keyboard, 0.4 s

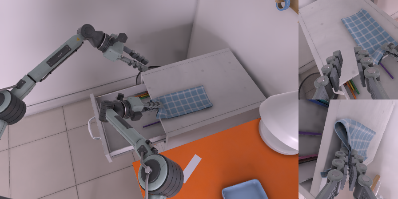R 29 812 476, 75 53 39, 47 -85 24, 2. L -31 680 592, 78 63 -4, -4 -1 -100, 24. Camera 962, -1 85 53, 100 1 0

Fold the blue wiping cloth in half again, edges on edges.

R> a12 r8 s4 k1 j2 x2
